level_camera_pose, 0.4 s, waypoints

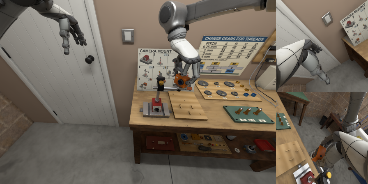R 190 230 376, 1 100 0, 48 0 -88, 50, tips 13 19 134, 26 85 135, 7 86 135, -11 44 67. L -262 132 460, 0 100 0, -5 0 -100, 104, tips 9 10 133, 25 -112 135, 7 -113 135, -11 -113 131. Base. Camera 486, 0 64 77, 100 0 0
R547558344501600500548500412050t500500500i500500500m500500500r500500500 L434533365500600500495500400104t500500500i500500500m500500500r500500500 B500500500

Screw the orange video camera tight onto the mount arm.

R548558344500600500462500408036t500512499i499494500m500492499r500501495 L435533365
